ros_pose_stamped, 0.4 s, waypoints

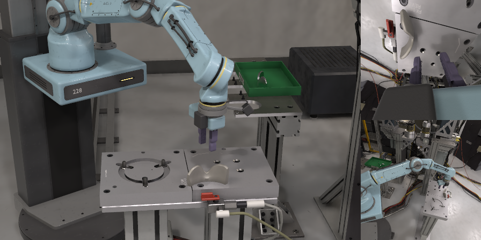R 763 29 844, -1 0 -100, -100 9 0, 36. Base. Camera 1778 -792 1508, -74 53 -42, 58 81 0
pose: {position: {x: 0.7633, y: 0.0287, z: 0.8440}, orientation: {x: 0.675, y: -0.738, z: -0.001, w: 0.002}}
gripper: {position: 0.0359}
base: {forward: 0.0000, left: 0.0000, turn_left: 0.000}

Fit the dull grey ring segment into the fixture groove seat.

pose: {position: {x: 0.7798, y: -0.0207, z: 0.8287}, orientation: {x: 0.678, y: -0.735, z: -0.002, w: 0.002}}
base: {forward: -0.0001, left: 0.0000, turn_left: 0.000}
